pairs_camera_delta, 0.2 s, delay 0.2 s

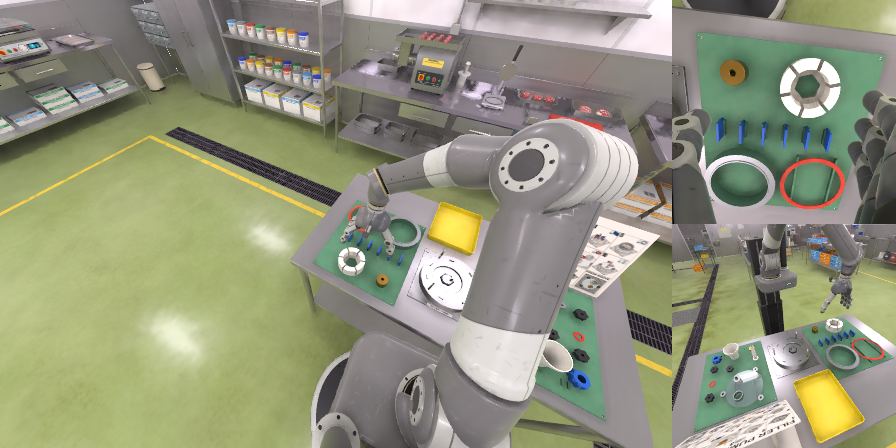R 118 68 838, -5 68 73, -89 -36 27, 149, tips 0 -88 176, 30 85 178, 0 85 178, -30 85 178. Base. Camera 910, 0 -60 -80

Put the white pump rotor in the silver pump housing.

position x=-35 y=+31 z=+58 rotation rx=+4.0 ry=+4.2 rz=+2.2 grip=-8 thumb thumb_x=+0 thumb_y=+6 thumb_z=+1 index index_x=+0 index_y=-3 index_z=+0 middle middle_x=+0 middle_y=-3 middle_z=+0 ring ring_x=+0 ring_y=-3 ring_z=+0 | base forward=+0 left=+0 turn_left=+0.0
